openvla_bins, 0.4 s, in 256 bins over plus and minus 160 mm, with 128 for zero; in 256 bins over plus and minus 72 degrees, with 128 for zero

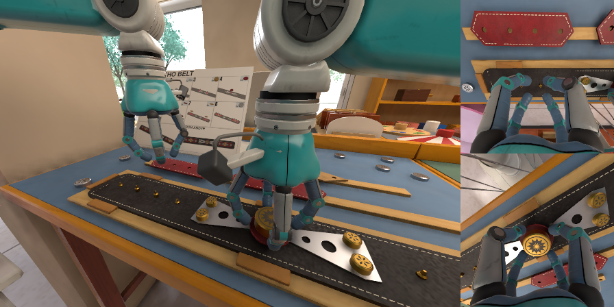R 55 89 211, 0 93 38, 11 -38 92, 52, tips 0 -32 123, 33 0 123, 0 33 124, -33 0 124. L -133 -1 293, 0 92 38, 92 -15 37, 30, tips 0 22 123, 22 0 123, 0 -22 123, -22 0 124. Base. Camera 1058, 0 -92 -38

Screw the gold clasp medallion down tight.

128 127 128 128 49 95 107 128 128 128 128 128 128 128 128 128 128 128 128 128 128 128 128 128 128 61 128 128 128 128 128 128 128 128 128 128 128 128 128 128 128
